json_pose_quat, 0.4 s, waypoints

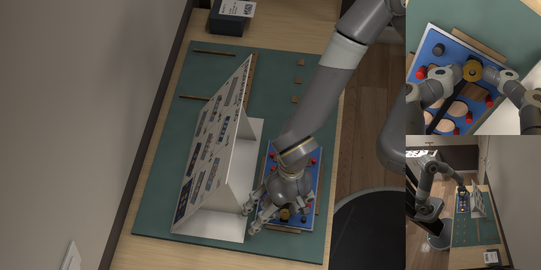R 310 383 66, 2 2 -100, 72 70 2, 22, tips 0 -25 176, 30 100 175, 0 20 178, -30 95 176. Base. Camera 36 1221 1487, 32 -53 -78, -88 -47 -4
{"arm": {"position": [0.310, 0.383, 0.066], "rotation": [0.004, 0.388, 0.922, 0.012], "gripper": 0.022, "thumb": [0.000, -0.025, 0.176], "index": [0.030, 0.100, 0.175], "middle": [0.000, 0.020, 0.178], "ring": [-0.030, 0.095, 0.176]}, "base": [0.000, 0.000, 0.000]}

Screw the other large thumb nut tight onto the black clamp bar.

{"arm": {"position": [0.309, 0.384, 0.067], "rotation": [0.003, 0.328, 0.945, 0.012], "gripper": 0.007, "thumb": [0.000, -0.024, 0.175], "index": [0.030, 0.099, 0.175], "middle": [0.000, 0.019, 0.177]}}
